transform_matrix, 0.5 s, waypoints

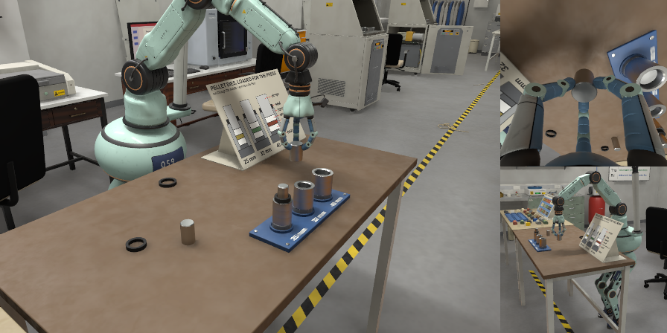R 540 91 126, -1 1 -100, 57 -82 -1, 33, tips 0 -23 146, 21 13 146, -22 13 146. Base. Camera 1091 -843 511, -56 73 -39, 79 61 0
matrix: 0.820 0.572 -0.006 0.540 0.572 -0.820 0.010 0.091 0.001 -0.012 -1.000 0.126; gripper: 0.033; thumb: 0.000 -0.023 0.146; index: 0.021 0.013 0.146; middle: -0.022 0.013 0.146
base: 0.000 0.000 0.000

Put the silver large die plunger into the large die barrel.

matrix: 0.823 0.568 0.003 0.632 0.568 -0.823 0.006 0.031 0.006 -0.004 -1.000 0.156; gripper: 0.018; thumb: 0.000 0.000 0.134; index: -0.008 -0.005 0.127; middle: 0.007 -0.003 0.128
